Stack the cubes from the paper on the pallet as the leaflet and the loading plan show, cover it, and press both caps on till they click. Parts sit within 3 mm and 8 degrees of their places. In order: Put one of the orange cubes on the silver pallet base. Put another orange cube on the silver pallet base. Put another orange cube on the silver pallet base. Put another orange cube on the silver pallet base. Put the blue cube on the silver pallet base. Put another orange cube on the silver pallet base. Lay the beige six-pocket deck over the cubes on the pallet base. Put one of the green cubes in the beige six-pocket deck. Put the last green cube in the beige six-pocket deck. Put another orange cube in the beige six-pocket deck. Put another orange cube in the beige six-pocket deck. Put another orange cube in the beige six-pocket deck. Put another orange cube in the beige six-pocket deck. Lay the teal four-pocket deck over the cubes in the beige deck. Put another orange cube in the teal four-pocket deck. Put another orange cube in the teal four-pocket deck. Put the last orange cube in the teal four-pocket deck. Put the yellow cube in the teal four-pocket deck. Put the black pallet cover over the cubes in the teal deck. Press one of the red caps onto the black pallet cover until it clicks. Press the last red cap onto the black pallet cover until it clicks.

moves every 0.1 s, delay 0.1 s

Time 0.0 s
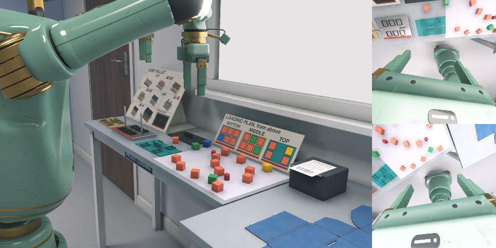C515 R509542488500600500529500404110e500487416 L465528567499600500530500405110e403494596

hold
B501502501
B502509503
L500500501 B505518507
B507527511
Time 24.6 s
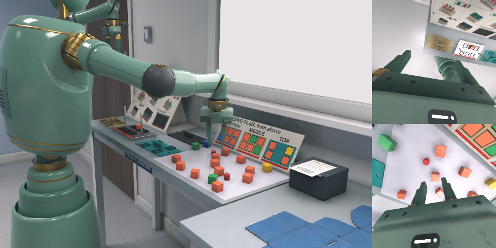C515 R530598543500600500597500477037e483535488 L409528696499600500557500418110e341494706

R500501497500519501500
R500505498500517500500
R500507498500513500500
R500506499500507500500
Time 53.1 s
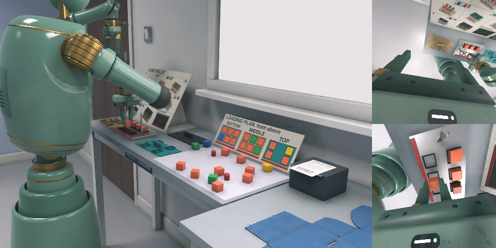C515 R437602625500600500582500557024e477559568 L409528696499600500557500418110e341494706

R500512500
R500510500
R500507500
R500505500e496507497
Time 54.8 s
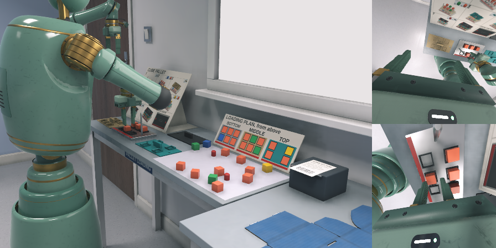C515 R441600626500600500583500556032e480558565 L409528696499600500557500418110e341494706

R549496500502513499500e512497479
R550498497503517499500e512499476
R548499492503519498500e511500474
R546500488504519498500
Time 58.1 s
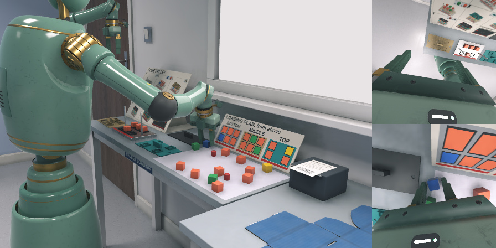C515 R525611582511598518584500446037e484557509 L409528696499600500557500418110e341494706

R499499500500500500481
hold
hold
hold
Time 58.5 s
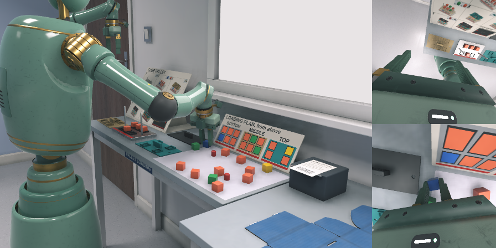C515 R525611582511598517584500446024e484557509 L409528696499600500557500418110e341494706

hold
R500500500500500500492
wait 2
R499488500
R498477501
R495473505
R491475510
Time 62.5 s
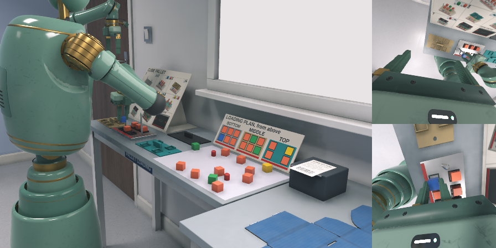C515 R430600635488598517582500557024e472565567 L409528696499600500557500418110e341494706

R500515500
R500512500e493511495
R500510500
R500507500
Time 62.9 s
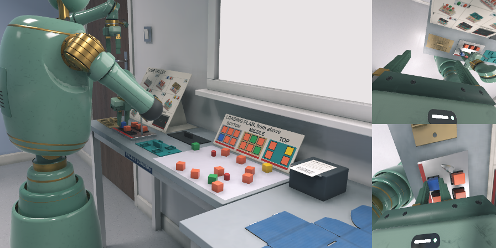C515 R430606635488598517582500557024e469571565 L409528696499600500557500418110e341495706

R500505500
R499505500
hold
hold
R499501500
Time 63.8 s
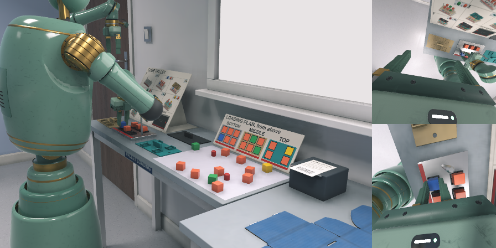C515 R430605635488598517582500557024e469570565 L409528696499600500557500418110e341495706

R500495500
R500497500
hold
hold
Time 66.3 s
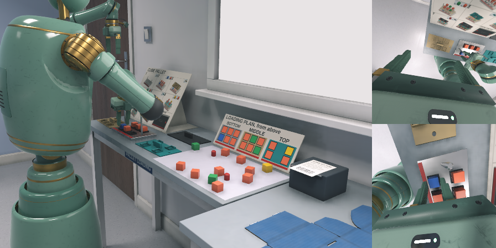C515 R430603634488598517583500556031e471569564 L409528696499600500557500418110e341494706

R516489462499499500500e522493470
R520495453499498499500e522496457
R523498448499497499500e519497449
R524500447498496499500e516495445
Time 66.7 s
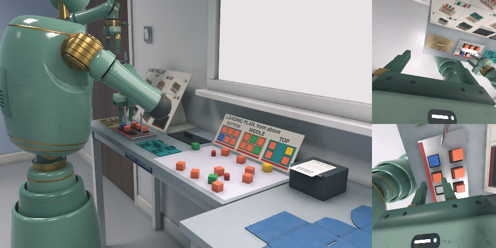C515 R438598618489598517582499558037e481566547 L409528696499600500557500418110e341494706

R527501448498496498500e512493442
R531501450498495498500e509490441
R534501452498495498500e505487441
R538501455498495498500e501484441
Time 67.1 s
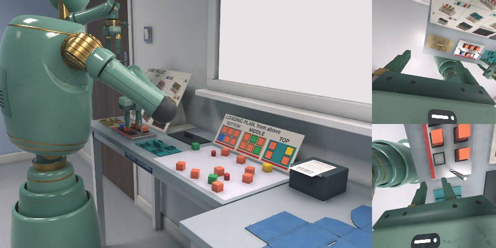C515 R448598599490598515578498562037e484564529 L409528696499600500557500418110e341494706

R540501457498495498500e497481443
R541501458498495498500e494478446
R541500459498496498500e491475450
R541500458498496498500e489473454
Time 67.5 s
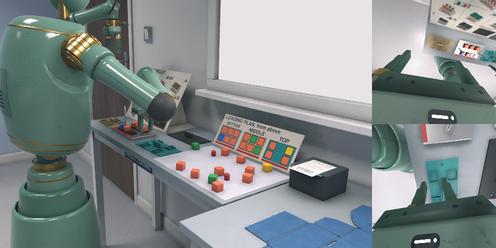C515 R467598579492599512573498568037e483553500 L409528696499600500557500418110e341494706

R541500458498496498500
R541501458498496498500
R541500459498495498500
R541500459498495498500
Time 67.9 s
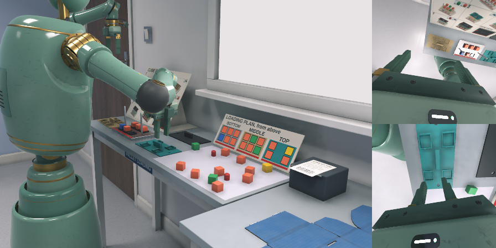C515 R484598561494599509569498573037e478540483 L409528696499600500557500418110e341494706

R541500459498496498500
R541501459498496498500
R541500459499495498500
R541500459499495498500
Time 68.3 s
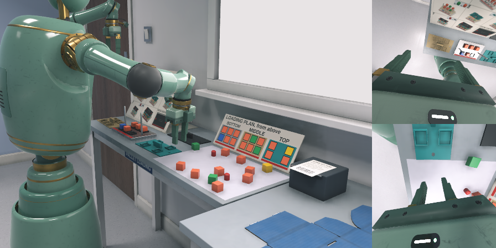C515 R502598544496600506564498577037e474529476 L409528696499600500557500418110e341494706

R541500460498496498500
R544500461498496498500
R546500465498495498500
R549500469498495497500
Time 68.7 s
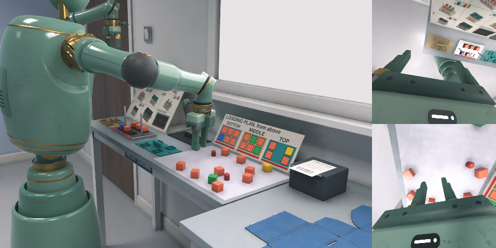C515 R520598527497600504558499581037e473527475 L409528696499600500557500418110e341494706

R551500474498496497500
R553500476498496498500
R552500478498497498500
R548502481
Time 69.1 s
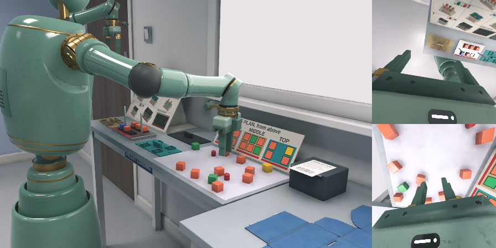C515 R539598517499600502554499584037e477534480 L409528696499600500557500418110e341494706

R536505486
R525507491
R513505496
hold
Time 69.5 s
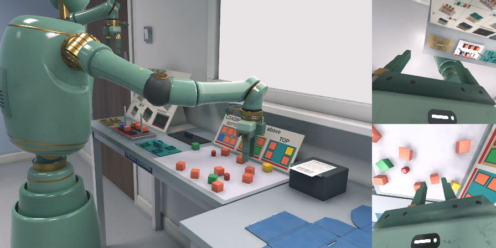C515 R554600510499600501553500585037e484541493 L409528696499600500557500418110e341494706

R500500501499499499500
hold
hold
R499508499500501500500
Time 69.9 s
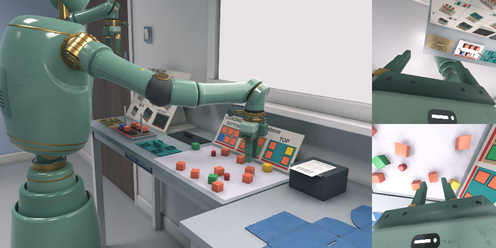C515 R555601510500600500552500585037e485542494 L409528696499600500557500418110e341494706

R498517498500502500500
R498520499500502500500
R499517500
R499513500
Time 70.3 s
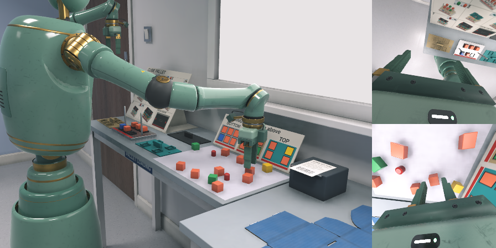C515 R555606509500600500554500584037e485544495 L409528696499600500557500418110e341494706

R499509500
hold
R500501500
hold
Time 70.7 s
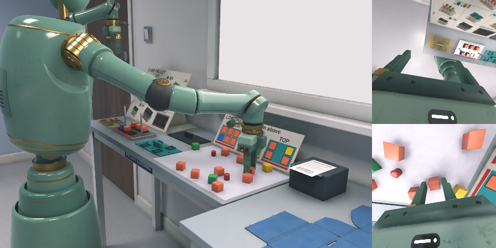C515 R555611509500600500554500584037e484545496 L409528696499600500557500418110e341494706

R500500500500500500481
hold
hold
R499499500
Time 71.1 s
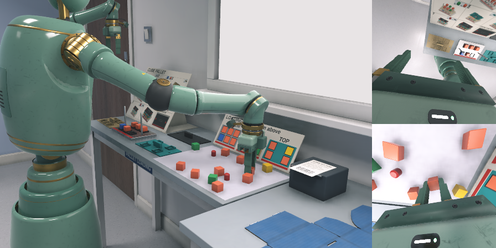C515 R555611509500600500554500584024e485545496 L409528696499600500557500418110e341494706

hold
R500499499500501500492
hold
hold
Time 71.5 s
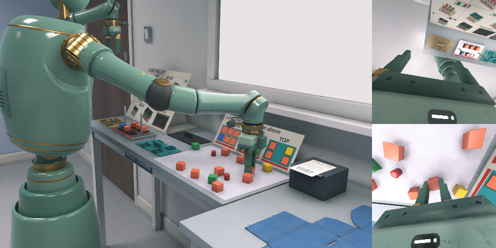C515 R555611509500600500555500584024e484545496 L409528696499600500557500418110e341494706

hold
R499487500
R499473500
R499458499
R499449500500499500500
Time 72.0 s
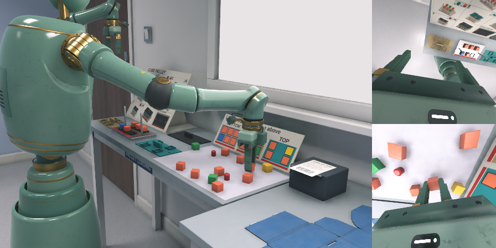C515 R555605509500600500555500584024e484543494 L409528696499600500557500418110e341494706

R497447502
R493451506
R485462514500501501500
R476475522
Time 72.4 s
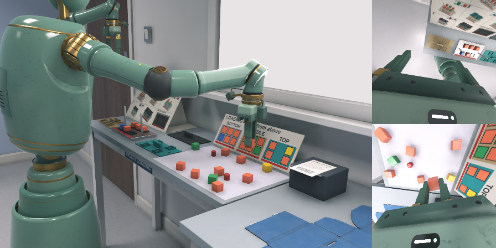C515 R553583511501600500554500584024e484534488 L409528696499600500557500418110e341494706

R466488531500502501500
R459496536500503501500
R456499540501504501500
R456500540501505502500
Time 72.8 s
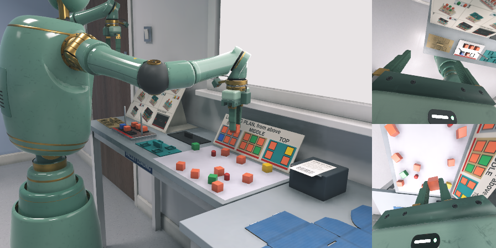C515 R539578525501600499557500582024e480530482 L409528696499600500557500418110e341494706

R457500540501505502500
R457501541500505501500
R456500541500505501500
R456500541501505501500
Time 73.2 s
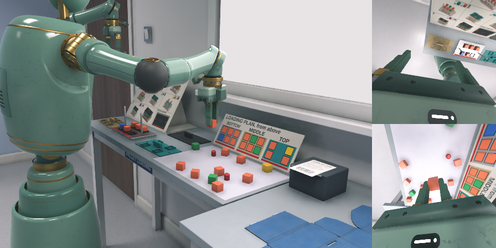C515 R523578539501600499562500578024e480530482 L409528696499600500557500418110e341494706

R457500541501505501500
R457500541500505501500
R457500541500505501500
R457499541500505501500
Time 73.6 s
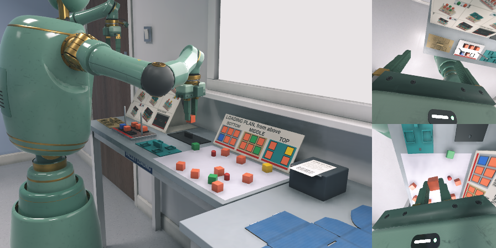C515 R505578556501600500568500573024e484534489 L409528696499600500557500418110e341494706

R457499541500505500500
R457499541500505500500
R457500540500505501500
R457500540500505501500
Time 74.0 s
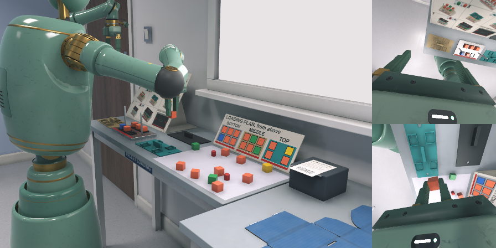C515 R488578574501600499573500568024e491537503 L409528696499600500557500418110e341494706

R458499540501504500500
R458499540501505500500e508503556
R457499540500505501500e504502559
R457500540500505501500e500500560
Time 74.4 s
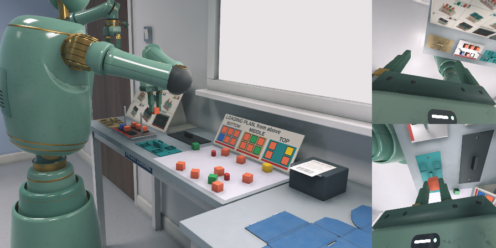C515 R468578593501600499579500562024e496538532 L409528696499600500557500418110e341494706

R458500540501504500500e495498560
R459501539501503500500e491499557
R464508534501502501500e486506548
R472517527e484516535
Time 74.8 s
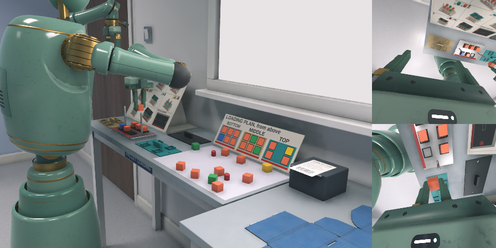C515 R452579607501600499581500558024e494537551 L409528696499600500557500418110e341494706

R482530518e484528517
R490539510e485537502
R496539503e486536494
R499531500e489529491
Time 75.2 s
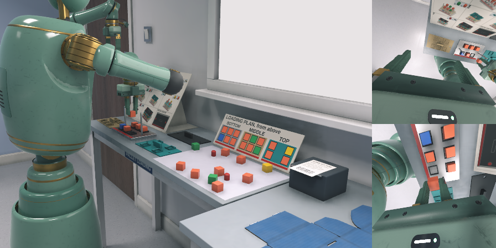C515 R444590616500600499582501557024e488547561 L409528696499600500557500418110e341494706

R500517500
R500506500
hold
R500500499
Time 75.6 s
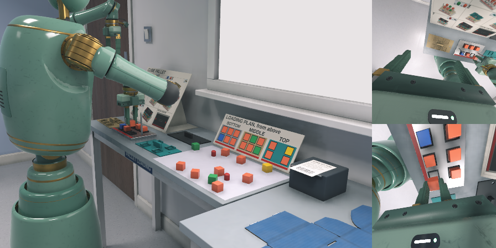C515 R443598616500600500582500557024e485554558 L409528696499600500557500418110e341494706

hold
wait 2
R500508500500501500500
R500517500
R500519499500501500500
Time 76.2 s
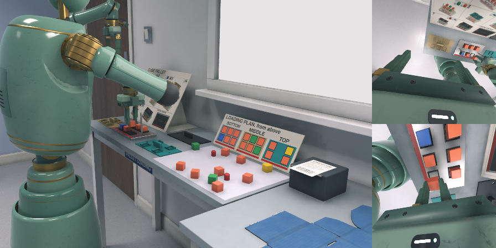C515 R443600616500600500582500557024e485555558 L409528696499600500557500418110e341494706

R500515499
R500511500
R500508500
hold
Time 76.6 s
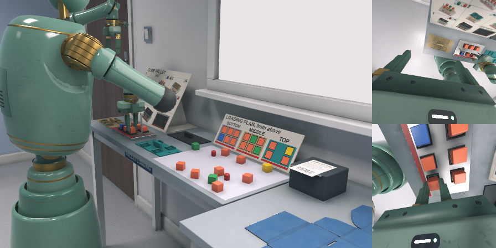C515 R443606616500600500583501556024e482560556 L409528696499600500557500418110e341494706

hold
hold
R500500500500500500515
R500500500500500500507
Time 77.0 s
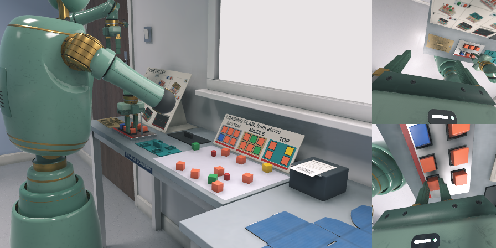C515 R443608616500600500583500556024e482561556 L409528696499600500557500418110e341494706

hold
hold
R500493499 L499506498500501500460
R500481499 L499517495500504500460
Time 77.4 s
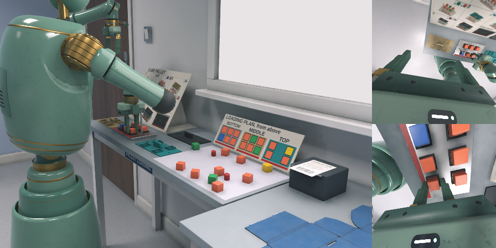C515 R443608616500600499583501556031e482561556 L409528696499600500557500418109e341494706

R501468499e511477509 L499525493500509500460
R502457498e514468511 L500528492500515500460
R504454496e516462508 L500526492500518500467
R508456493e516461502 L499525492500519500500
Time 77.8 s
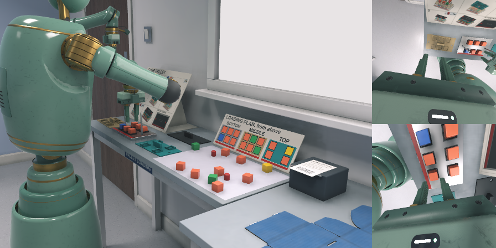C515 R444593615500600500583500556031e486552558 L409539693499600500543500410026e340500707

R512462490499500500500e515467495 L499523493500519500500
R517468487 L499523493500519500500
R523476483499502500500 L500523493500519500500
R528483478500505500500 L500523493500519499500
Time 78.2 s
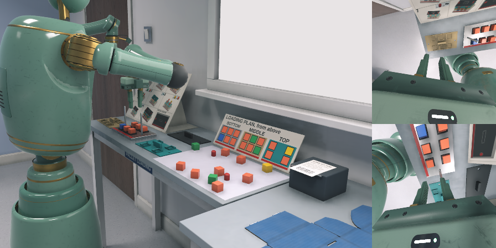C515 R451577610500600500583500555031e494536554 L408550690499600500513500401026e340507708

R533490473500508500500 L499523493500519499500
R537496468499511500500e507498451 L499522493500518500500
R539499464499513500500 L499523493500518500500
R538500458500513500500 L500523493500519500500
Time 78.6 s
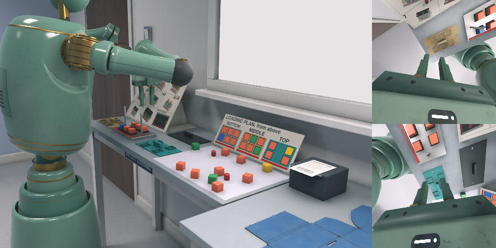C515 R464575599500600500589500545031e497534540 L408558687499600500489500401026e340511709

R534500454500513500500 L499523493500519500500
R530500452499514500500 L499522493500519500500
R527500450499514500500e485495440 L499523493500519500500
R524500448499514499500 L499523493500519500500
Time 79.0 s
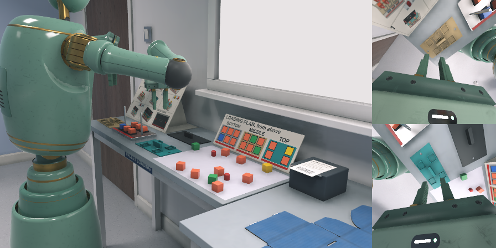C515 R480575577499600500597501524031e494532507 L408570684499600500458500409026e341517709

R522500447500513499500 L500523493500519499500
R521499446500513500500 L499523493500519499500
R520500446499514500500 L499523493500519500500
R520501446499514500500 L499523494501519500500
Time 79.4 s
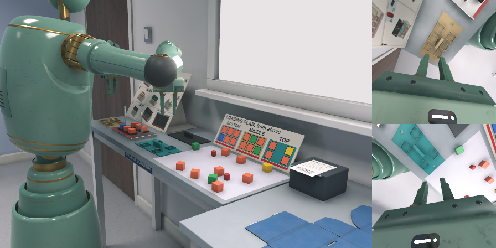C515 R488574557500600500600500507031e485527488 L408578682500600500438500422026e341520709

R520502448500512500500 L500525494501518500500
R519503450500509500500 L499528493500518500500
R516505458500506500500 L499528492500515499500
R512508469 L499528494500509499500
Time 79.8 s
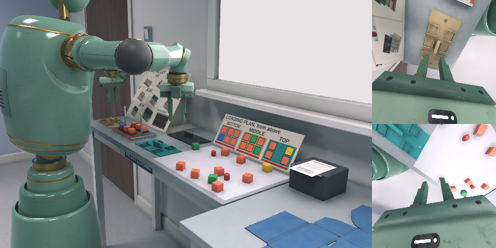C515 R497576536500600500600500491031e470517471 L408590679499600500419500441026e343526709

R507508481 L500521496500504500500
L500510498
R500501498
hold
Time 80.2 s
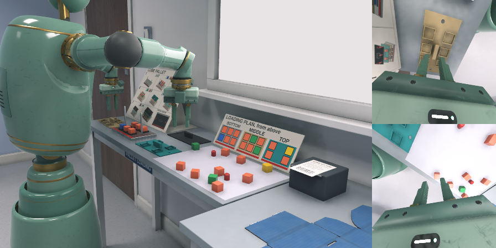C515 R499578529500600500600500490031e464512467 L408597677500600500416500446026e344530709

hold
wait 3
L498508499
L497517499
L497522499
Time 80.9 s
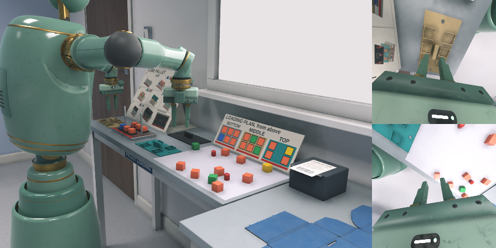C515 R499578529500600500600500490031e464512467 L407599677500600500416500446026e344532708

L498521499
L499519499
L499516500
L499512500
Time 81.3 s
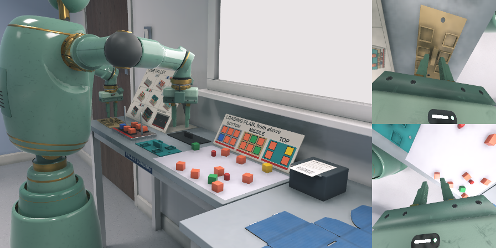C515 R499578529500600500600500490031e464512467 L407607677500600500416500446026e344535708

L500508500
hold
L500501500
L499500500
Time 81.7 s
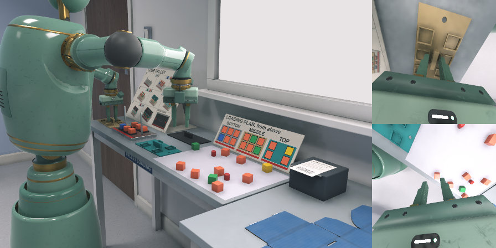C515 R499578529500600500600500490031e464512467 L407611677500600500416500446026e344537707

L499500500500500500474
hold
hold
hold
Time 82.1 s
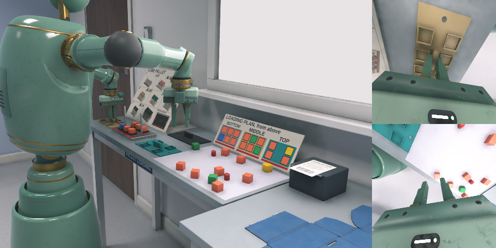C515 R499578529500600500600500490031e464512467 L407611677500600500416500446011e344537707

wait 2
L500487500
L500475499
L500465498
L500461496
